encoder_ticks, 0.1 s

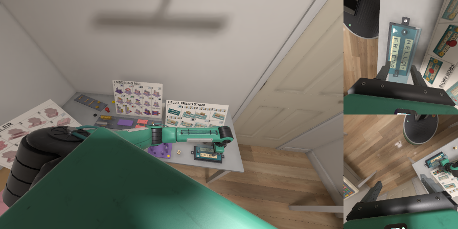R joints 48 77 -24 127 -83 115 -134, 406 -412 494, 0 0 -100, 0 100 0, 110. L joints 38 4 -66 80 35 -93 -6, 505 -66 84, 0 0 -100, 93 37 0, 57. Torso joints 841. Base. Head 29 52. Camera 121 33 825, 54 30 -78, 48 -88 0
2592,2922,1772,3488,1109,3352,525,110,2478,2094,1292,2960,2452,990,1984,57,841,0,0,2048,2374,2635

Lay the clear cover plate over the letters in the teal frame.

2592,2922,1772,3488,1109,3352,525,110,2475,2094,1290,2959,2449,993,1985,47,841,0,0,2048,2374,2635
